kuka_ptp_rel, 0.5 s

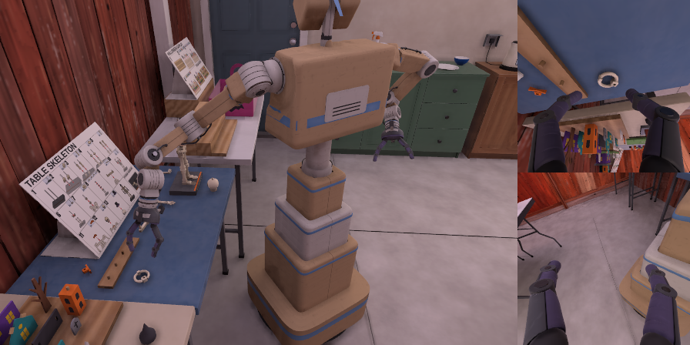R joints -29 82 -39 118 -61 15 72, -113 -324 163, -65 56 -51, 74 62 -26, 126, tips 0 -74 146, 0 74 147. L joints 43 34 118 74 53 -27 -149, -31 739 83, -29 34 -89, -76 -65 0, 66, tips 0 42 146, 0 -41 146. Torso joints 546. Base. Camera -928 819 881, 74 -43 -53, -51 -86 -1

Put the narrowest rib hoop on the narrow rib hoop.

R: PTP_REL {A1 0.16, A2 -0.25, A3 0.02, A4 -0.23, A5 -0.29, A6 -0.03, A7 -0.08}
L: PTP_REL {A1 -18.38, A2 -5.80, A3 2.02, A4 -3.51, A5 -18.80, A6 -19.09, A7 5.53}
SET_torso({t1 0.9})
